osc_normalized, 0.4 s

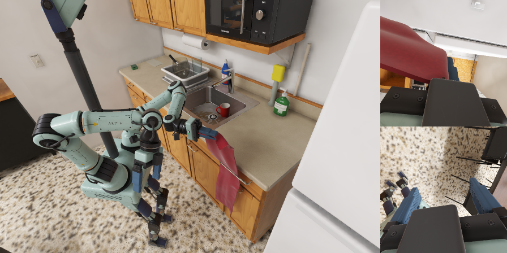R 247 -277 1152, -14 -45 -88, -27 -84 47, 94. L 467 -41 1168, 94 -35 1, -1 0 100, 8. Camera 510 -637 1706, -18 76 -63, 98 15 -10

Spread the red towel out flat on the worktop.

[0.201, -0.011, -0.137, -0.382, -0.133, -0.090, -1.00, 0.129, 0.132, 0.664, -0.007, -0.011, -0.038, 1.00]
